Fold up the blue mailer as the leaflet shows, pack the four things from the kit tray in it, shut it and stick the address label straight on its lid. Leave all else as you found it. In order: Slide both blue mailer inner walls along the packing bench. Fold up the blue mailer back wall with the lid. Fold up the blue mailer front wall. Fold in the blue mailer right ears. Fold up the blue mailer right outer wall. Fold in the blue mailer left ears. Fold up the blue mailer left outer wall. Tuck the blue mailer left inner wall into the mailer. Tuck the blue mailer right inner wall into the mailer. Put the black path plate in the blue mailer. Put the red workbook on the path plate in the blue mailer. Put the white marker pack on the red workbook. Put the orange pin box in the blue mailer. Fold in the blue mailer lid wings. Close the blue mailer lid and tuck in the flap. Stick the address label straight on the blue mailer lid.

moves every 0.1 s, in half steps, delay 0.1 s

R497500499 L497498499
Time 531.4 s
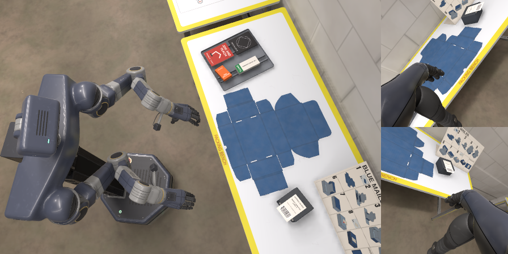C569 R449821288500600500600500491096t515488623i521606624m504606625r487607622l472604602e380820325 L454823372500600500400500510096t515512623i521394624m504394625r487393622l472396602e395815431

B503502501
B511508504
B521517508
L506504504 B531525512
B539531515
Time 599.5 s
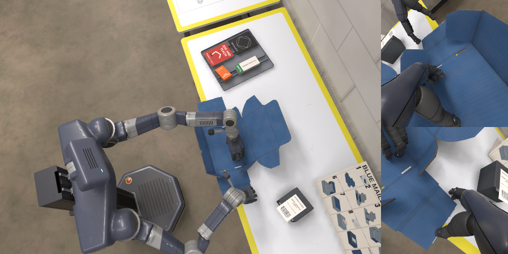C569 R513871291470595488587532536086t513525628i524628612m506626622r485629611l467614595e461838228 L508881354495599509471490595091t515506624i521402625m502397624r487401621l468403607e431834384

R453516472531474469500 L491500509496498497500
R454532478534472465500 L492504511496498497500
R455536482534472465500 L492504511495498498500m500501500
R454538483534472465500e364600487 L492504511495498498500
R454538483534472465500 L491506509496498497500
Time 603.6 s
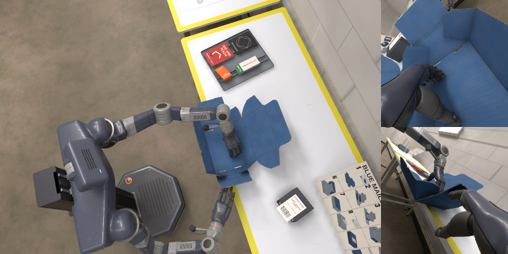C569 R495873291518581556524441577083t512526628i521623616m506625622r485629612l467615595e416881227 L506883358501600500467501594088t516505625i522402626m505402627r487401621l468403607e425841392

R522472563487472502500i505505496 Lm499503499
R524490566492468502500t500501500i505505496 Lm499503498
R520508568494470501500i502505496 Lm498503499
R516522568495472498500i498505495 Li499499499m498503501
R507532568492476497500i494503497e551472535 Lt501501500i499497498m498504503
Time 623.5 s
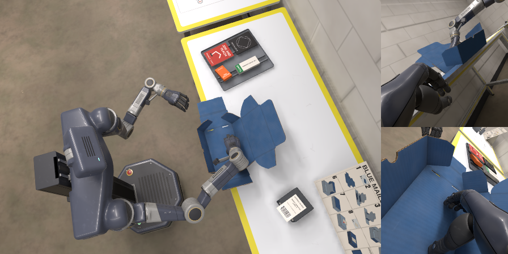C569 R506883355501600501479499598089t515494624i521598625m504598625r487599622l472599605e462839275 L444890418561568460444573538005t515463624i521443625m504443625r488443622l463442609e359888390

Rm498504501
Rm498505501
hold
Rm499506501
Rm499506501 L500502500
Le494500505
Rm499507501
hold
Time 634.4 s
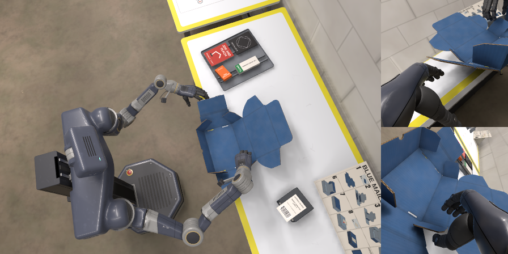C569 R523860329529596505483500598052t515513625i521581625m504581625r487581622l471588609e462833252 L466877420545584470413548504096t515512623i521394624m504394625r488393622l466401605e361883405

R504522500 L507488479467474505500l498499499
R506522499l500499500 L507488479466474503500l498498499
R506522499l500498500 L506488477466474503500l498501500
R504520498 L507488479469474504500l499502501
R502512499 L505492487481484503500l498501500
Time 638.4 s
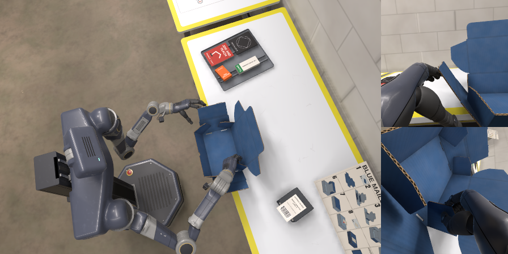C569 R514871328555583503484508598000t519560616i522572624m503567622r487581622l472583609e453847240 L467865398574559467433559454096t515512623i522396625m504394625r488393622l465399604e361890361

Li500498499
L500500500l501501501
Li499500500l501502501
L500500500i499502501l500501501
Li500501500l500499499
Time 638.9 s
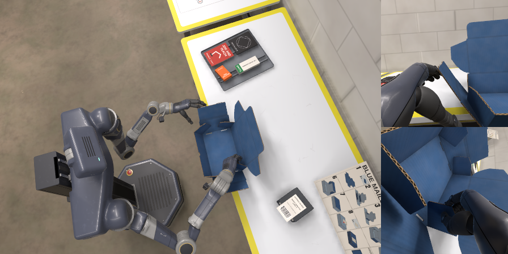C569 R514871328555584503484508598000t519560616i522572624m503567622r487581622l472583609e453847240 L467865398574559467433559454096t515512623i521394624m504394625r488393622l468400605e361890361

Li501500500l500499499
Ll500498499
R503508501498496501500 L501500502i501495498l500501501
R509506505500490496500 L504500504500498500500i500493497
R512506507502486490500 L508500507500496500500i500495498l500499500
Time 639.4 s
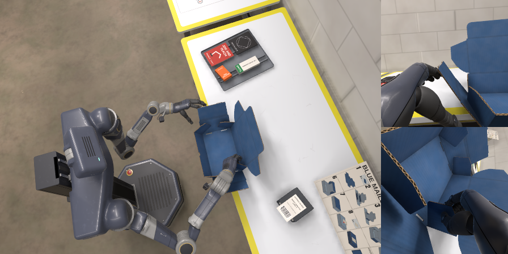C569 R514871328555583503483508598000t519560616i522572624m503567622r487581622l472583609e453847240 L467865398574559467433559454096t515512623i521396625m504394625r488393622l468399604e361890361

R513508509503484487500 L511500508500494500500i500497499
R514510511503484487500 L509498509i500499500l499497498
R516510510504484489500 L508498507499496498500
R513508509503486492500 L507498505499496498500
R506506504502494495500
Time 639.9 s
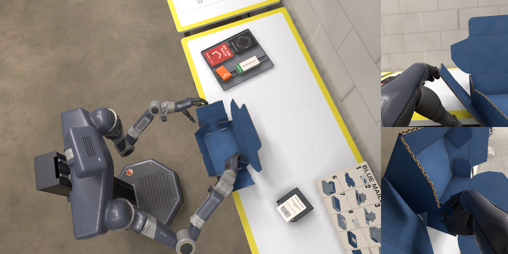C569 R518872331562577514470507595000t520560616i522572624m503567622r487581622l472583609e452849241 L470865401575558470435558451096t515512623i521394624m504394625r488393622l468399604e360891365

hold
R500504500
L498500501
Li501500500
hold
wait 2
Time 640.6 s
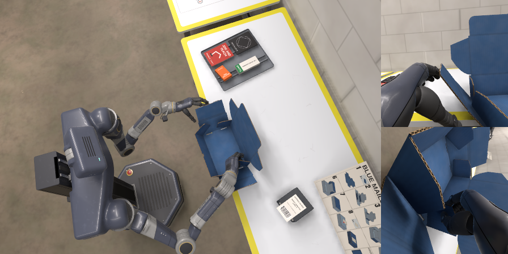C569 R519872331564575517468506594000t520560616i522572624m503567622r487581622l472583609e451850241 L470865401576558470436559451096t515512623i521394624m504394625r488393622l469400605e360891365

Li499503501
Li499505502
Li499502501
Li500498499e495500509
hold
Li501497499
Li501501501
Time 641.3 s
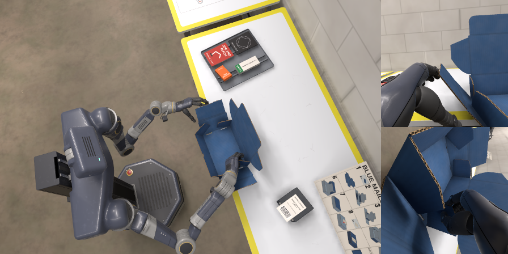C569 R519872331564575517468506594000t520560616i522572624m503567622r487581622l472583609e451850241 L470865401576558470436558451096t515512623i520396625m504394625r488393622l469400605e360891366

Li501504502
Li501500500
L496500496i500498499
L481500480498506505500i500496499e487498495
L466500463496508506500i499498499e471496487
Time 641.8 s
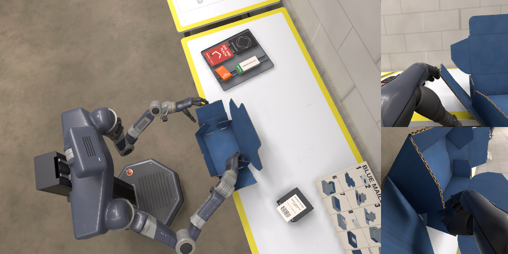C569 R519872331564575517468506594000t520560616i522572624m503567622r487581622l472583609e451850241 L470865401576558470436559451096t515512623i521396625m504394625r488393622l469400605e360891366

L464498444501498502500i499501501
L471496436506486495500i500505502
L490492443509478491500i501507502
L502490445509478491500i502506502e461484461
L506488448510480493500i502501500e481484452
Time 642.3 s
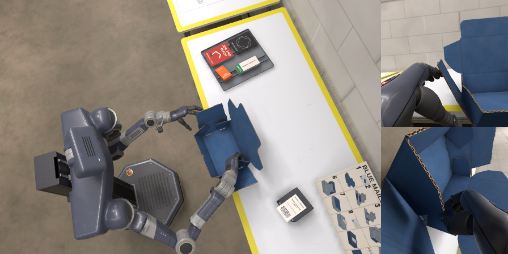C569 R519872331564575517468506594000t520560616i522572624m503567622r487581622l472583609e451850241 L464865388579558478441561447096t515512623i520398626m504394625r488393622l468400605e345887358

R500504500 L508488454509480496500e493484450
L508488458507484496500i501493498e499484452
L504492476504492498500i500489496e501490470
Li499490497e501498493
L500500500i499491496
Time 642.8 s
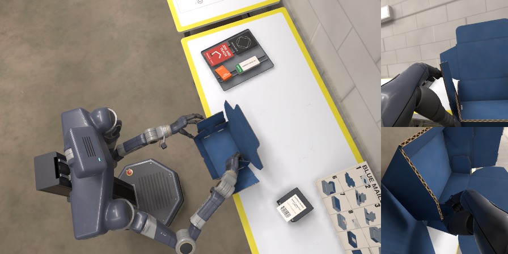C569 R519872331564575517468506594000t520560616i522572624m503567622r487581622l472583609e451850241 L466862378583555495452567443096t515512623i522397625m504394625r488393622l468400605e342883345

L500500500t502499500i499492496
hold
Li500506503
Lt502499500i502506503
R497506499500500496500 Lt502497501i503506503
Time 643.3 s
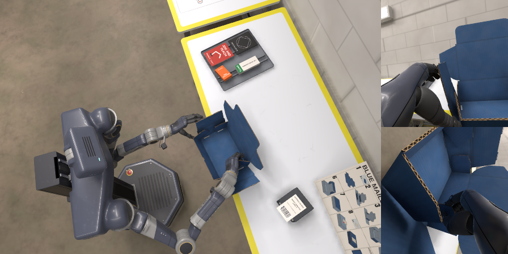C569 R519872331564575517468506594000t520560616i522572624m503567622r487581622l472583609e451850241 L466862377583555494452567443096t515512623i520390622m504394625r488393622l468399605e343883346

R492510497505500488500e484516486 Lt502496501i504509503
R489514496506498486500 Lt501496501i503507502
R491518495505498487500 Lt500495501i501505501
R495518498503500492500 Lt499495501i498503501
Lt499495501i495504501
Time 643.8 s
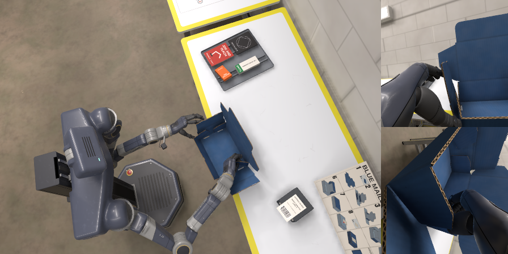C569 R518874330571567521468505595000t520560616i522572624m503567622r487581622l472583609e447855238 L466861377583555494452567443096t516509623i524400626m504394625r488393622l468399604e343883346

Lt500496502i494504501
R501510502498500501500 Lt500505499i497494498
Lt500508498i501487496
Li505486495
Li507488495e498502505
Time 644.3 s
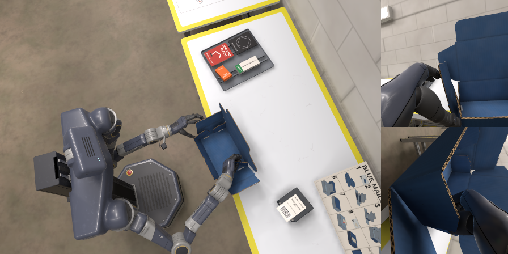C569 R517874330572566521468504595000t520560616i522572624m503567622r487581622l472583609e446856237 L466862377583555495452567443096t515508624i518396625m504394625r488393622l468399604e343883346

Li508490496e497504513
Li507494497e495506518
R501510502496500502500 L498502501498502501500i502502501e497508526
R501510502496500504500 L496504500493508508500i499506503
R501510502494500505500 L495508498487512513500
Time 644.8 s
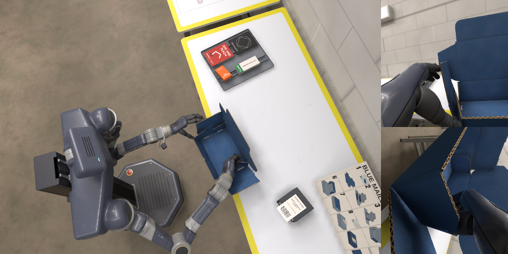C569 R517874330572566521468504595000t520560616i522572624m503567622r487581622l472583609e446856237 L466862377583556494451566443096t515512623i527385620m504394625r488393622l468399604e342885350

R501510502495500507500 L496510496486512516500
R501510502495500507500 L496508491488506512500
R500512500495498507500 L497506486495492507500
R502512499495498507500 L497504484497480504500
R501512502495500507500t499496500 L497500484500476500500
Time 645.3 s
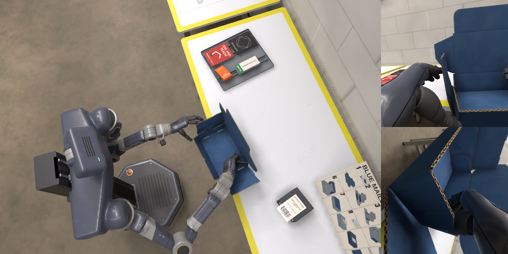C569 R517874331569570520468505595000t520560616i521573624m503567622r487581622l472583609e448854238 L465864375576563484442554439096t515512623i525390623m504394625r488393622l468399604e344887355

R501512502495500507500t498493500 L499498485502476499500
R503512501493500508500t497493500 L501498484502476499500
R502508499495500507500t497499498i500489497m500496499 L498498487502480499500
R500506500t499508497m500498499 L499498494
Rt500517495m500498499 Li501501501
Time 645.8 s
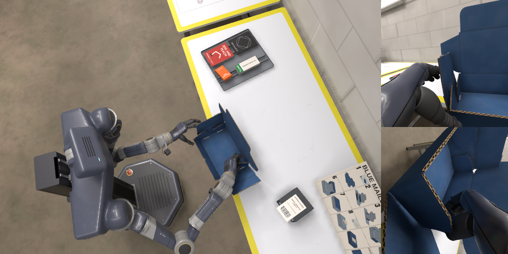C569 R517875331565574518467506594000t518549617i521563623m503561620r487581622l472583609e450852240 L464864372578563502458554427096t515512623i525391623m504394625r488393622l468398604e344884347

hold
Rt501510497
Rt502513494
Rt503516491 L500498500502500499500
Rt503519487 L506496495507496496500
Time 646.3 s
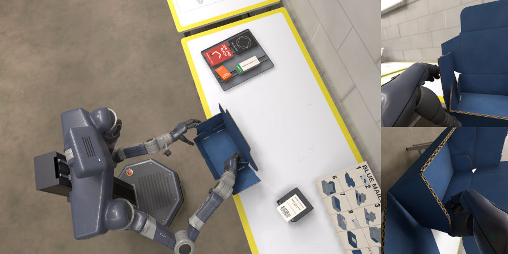C569 R517875331564574518467506594000t518553619i521567624m503562621r487581622l472583609e450852240 L465864371578563502458554427096t515512623i525391623m504394625r488393622l468398604e344884347

Rt503521485 L517494489513492496500e520510513
Rt503521484 L525492492513492496500e529514523
L526494498513496496500e531512523
L525496501511498495500
L523496502509498496500t501498501
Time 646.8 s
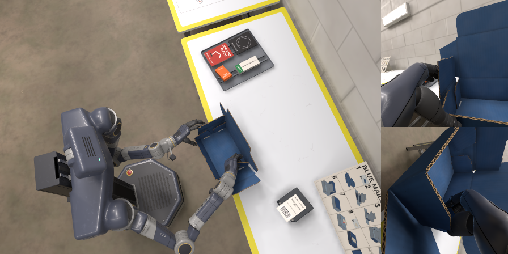C569 R518875331565574518467506594000t519557617i521569624m503564621r487581622l472583609e450852240 L470863370579559513464563431096t515513623i525392623m504394625r488393622l468398604e350887350

L514498502505498497500t501495501
Lt502495501
L500500500t503495501
hold
hold
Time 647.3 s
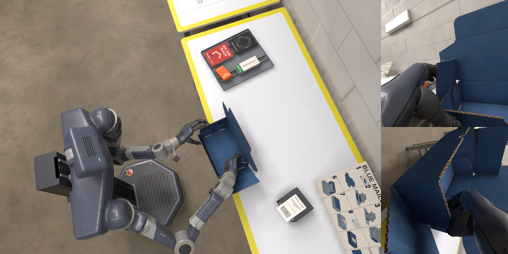C569 R518875330565574518468506594000t519557617i521569624m503564621r487581622l472583609e450852240 L473862371580557516466566433096t515510623i525391623m504394625r488393622l468398604e353888352

hold
hold
L504500509500506500500
L509500518500512500500
L511500522500514500500
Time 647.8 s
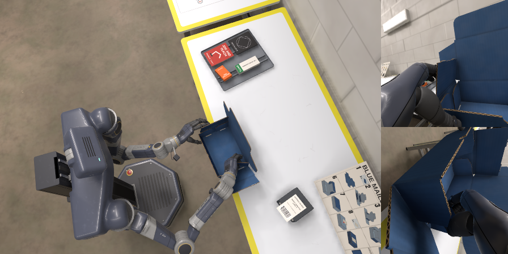C569 R518875330565574518468506594000t519557617i521569624m503564621r487581622l472583609e450852240 L474862372581557513464566435096t516509623i525391623m504394625r488393622l468398604e354888353

L512498521500516500500
L512498521500518500500
L511498517501518497500t498503500l504498498
R498510501 L505498511t498496502
R498514501 L500500504500504500500t497495501
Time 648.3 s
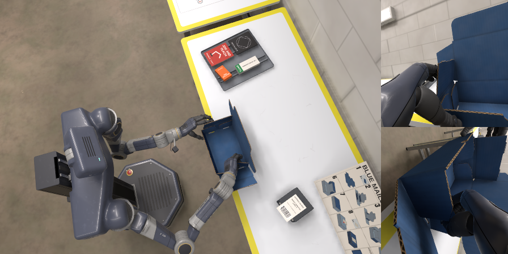C569 R518875330565574517468506594000t519557617i521569624m503564621r487581622l472583609e450852240 L478862377583556501455567441096t516511623i525391623m504394625r488393622l471398604e355890360

Lt497495501
Lt498495500
Lt499495501
Lt502496501
Lt504496502
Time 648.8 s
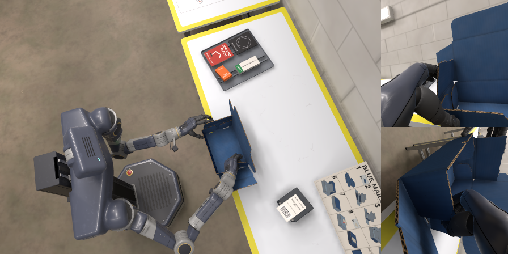C569 R518875330565574518468506594000t519557616i521569624m503564621r487581622l472583609e450852240 L478862377582557500454567441096t514507624i525391623m504394625r488393622l473399604e355890360

Lt505496502
hold
L501500502
hold
hold
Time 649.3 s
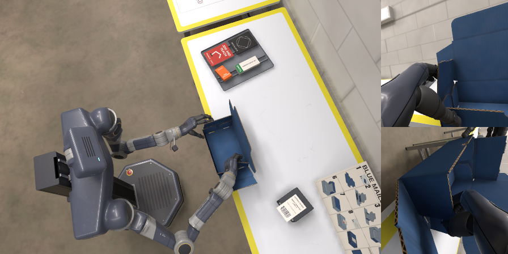C569 R518875330565574518468506594000t519557616i521570624m503564621r487581622l472583609e450852240 L478862377582557500454567441096t517505625i525391623m504394625r488393622l473399604e355890361

hold
L505500493500490500500
L508502485502480499500
L508502485504474498500e567502641
L508500485504472498500e596488645
L510494479501472497500e609478589
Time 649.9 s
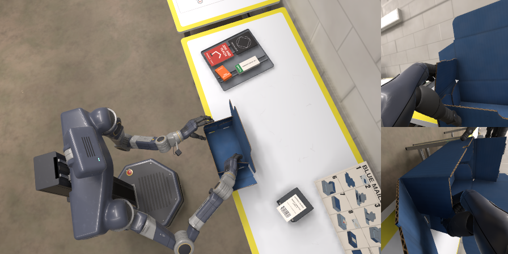C569 R518875330565574518468506594000t519557616i521570624m503564621r487581622l472583609e450852240 L479863375581556514464568436096t517504625i525391623m504394625r488393622l473399604e368890384

L507496479499476498500e589480541
L504496485t499510497e550488516
Lt500516494e519496506
Lt502517494
hold
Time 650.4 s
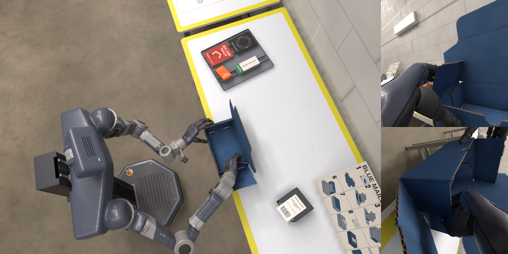C569 R518875330565574518468506594000t519557616i521570624m503564621r487581622l472583609e450852240 L480862372579556524473568432096t515513623i525391623m504394625r488393622l473399604e380887389

Lt503500500
Lt501494503
Lt500486505
R498512501496500504500 Lt498483505
R498512501495500509500 Lt498488504
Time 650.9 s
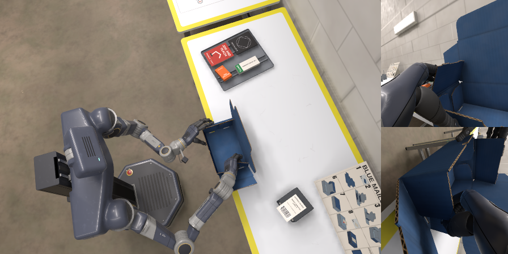C569 R518875330565574518468506594000t519557616i521570624m503564621r487581622l472583609e450852240 L480862372579556524473568432096t516518621i525391623m504394625r488393622l473398604e380887389

R498512501494498510500 Lt499495502i501502501
R498512501494498510500 L501498502t502500500
R496512502495500509500 L504498500500496500500t503500500
R496512502 L507498496496494502500
L511498495495494503500
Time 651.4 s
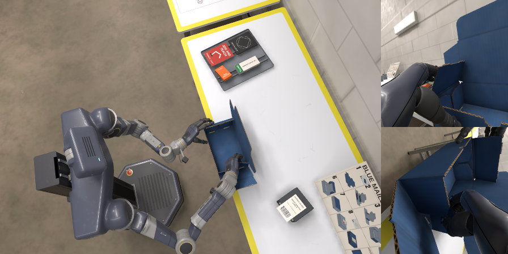C569 R518875330560579516468505594000t519557616i521570624m503564621r487581622l472583609e452850241 L480862372579556525474567431096t514513623i526392623m504394625r488393622l473398604e381887389

R496512502496498502500 L513498494495494503500
L508498494
hold
hold
L510502497504512513500
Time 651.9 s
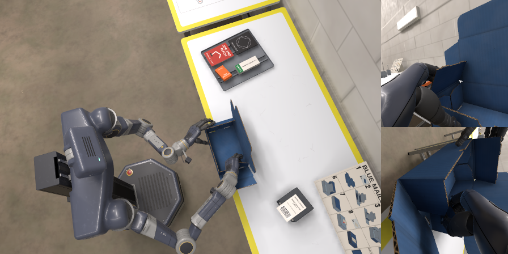C569 R518875330559579516467505594000t519557616i521570624m503564621r487581622l472583609e452850241 L482861371577558525475564428096t514513623i526392624m504394625r488393622l473398604e387885390

L518502496508524525500
L519502497510528529500
L518504496511528530500
L519506493511528530500
L520506490512528530500
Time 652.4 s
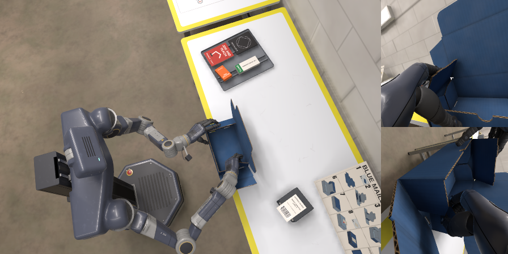C569 R518875330559579516467505594000t519557616i521570624m503564621r487581622l472583609e452850241 L485862370567572515449561439096t517512623i525391623m504394625r488393622l472398603e389883393

L519506488512528530500t500499500
L516506488512528530500
L515508486512528530500e539466530
L516508488511526528500
L510504493506516517500
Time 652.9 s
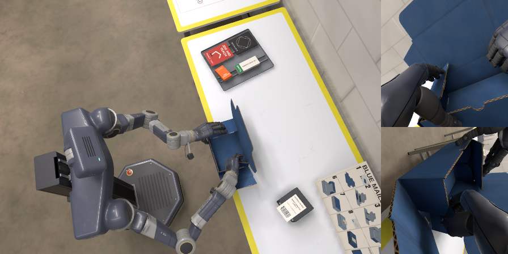C569 R518875330559579516467505594000t519557616i521570624m503564621r487581622l472583609e452850241 L490864367548587510420548464096t517512623i525391623m504394625r488393622l472397603e399876400

L501502497501506506500
hold
L500500500
hold
L500502500501500502500m499500500
L503506501504502513500
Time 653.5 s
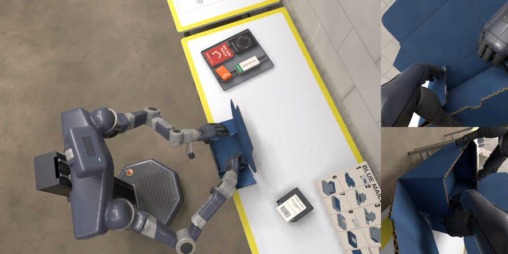C569 R518875330559579516467505594000t519557616i521570624m503564621r487581622l472583609e452850241 L491865366542591509414542471096t517513623i525392623m504394625r488393622l472397603e402873402

L507510501507506528500
L508512503507506532500
L508514503507506532500t499498500m501501500
L507514505508506534500
L504516509507506532500
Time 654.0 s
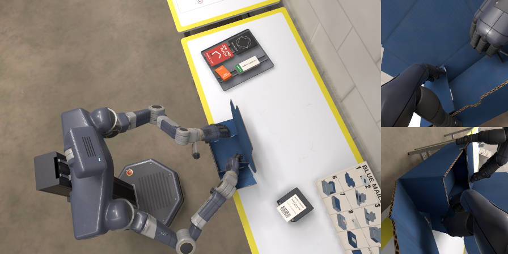C569 R518875330559579516467505594000t519557616i521570624m503564621r487581622l472583609e452850241 L491868366521597513406523477096t517513622i526393624m503393625r488393622l472397603e411866402

L501514515505512529500
L498514519506520526500
L495514522504524522500
L494512523503524521500t498499500r499501500
L496508515502514513500t497499500r499503500
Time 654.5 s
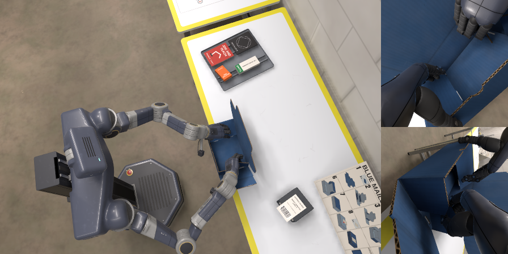C569 R518875330559579516467505594000t519557616i521570624m503564621r487581622l472583609e452850241 L490871370496598520400497495096t517511622i526393624m504394625r488392621l472397603e416859404

L498504510499506507500r499505501
L494502514498516514500t497499500r499506501e501486515
L488500526499528525500
L486498531497534530500t499499500r500501501
L486498531497536530500r500501502
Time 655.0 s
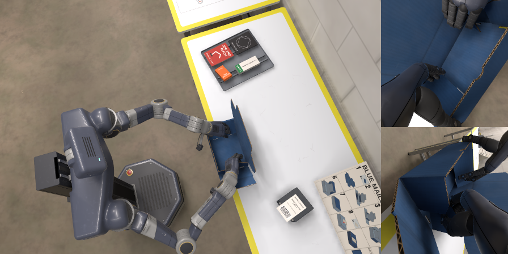C569 R518875331559579516467505594000t519557616i521570624m503564621r487581622l472583609e452850241 L488871374485596522403481514096t514510622i526393624m504394625r487393621l472397603e417855407

L488498530497538526500r501502502
L491500531497538521500r500504503
L492504533496542515500r500507502
L494504532496544511500r499509502
L494504532495544509500r499506501
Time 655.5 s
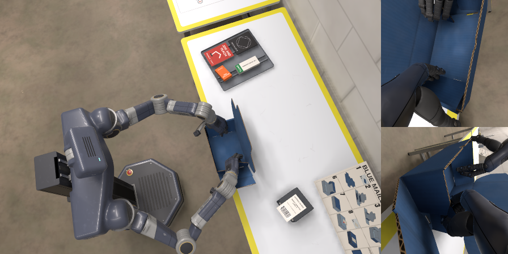C569 R518875331559579516467505594000t519557616i521570624m503564621r487581622l472583609e452850241 L486871381475593527419465547096t514510622i526393624m504394625r488391622l472397603e418850410

L495506531495544507500r498504500
L507512523489542501500r499503499
L519520515483540497500
L527524509479540495500r501502500
L530524503479536493500r501500501
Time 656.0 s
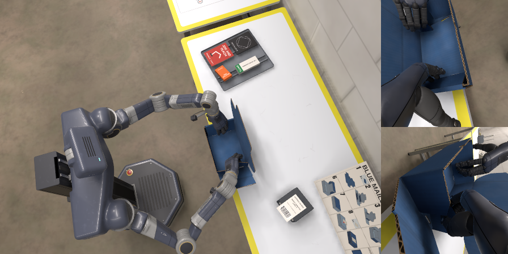C569 R518875331559579516467505594000t519557616i521570624m503564621r487581622l472583609e452850241 L488873387485595527447469579096t514510622i526393624m504394625r487395621l472397603e418849412

L520514499487522495500r502500502
Lr501501502
L498500501m499499500r501499501
Lr499498500
Lr499498499
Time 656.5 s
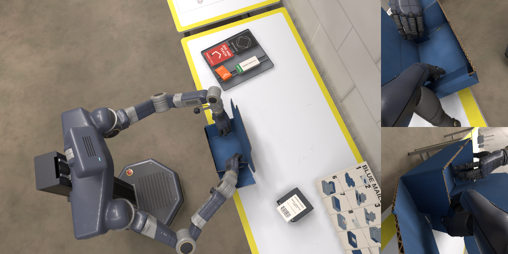C569 R518875331559579516467505594000t519557616i521570624m503564621r487581622l472583609e452850241 L492876387492598519461479590096t514510622i526393624m504394625r489394623l472397603e419848411

Lr498498498
Lt500481502i495500500m500499500r499504500l500510505
Li496508502m500513501r499515503l497509504
Lt500483501m500515501r500516503l498507503
Lt501491500i499508502m500512501r500516502l498501500
